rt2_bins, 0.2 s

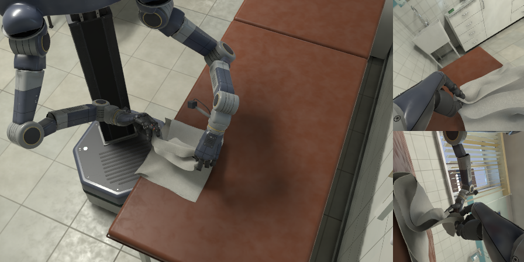R 353 80 798, 90 26 -35, 8 70 71, 0, tips 20 58 118, 21 74 125, 5 40 122, -13 53 121, -28 103 103. L 511 204 814, -9 -10 -99, -73 68 0, 3, tips 11 -37 122, 22 -47 124, 4 -64 124, -13 -47 122, -27 -49 109. Camera 1214 -85 2073, -53 21 -82, 36 93 0

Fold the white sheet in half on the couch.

0 114 143 150 148 141 132 255 128 128 128 128 128 128 128 128 128 128 128 128 128 128 128 111 144 153 128 128 128 254 128 123 124 128 130 126 127 129 127 128 128 128 128 128 128
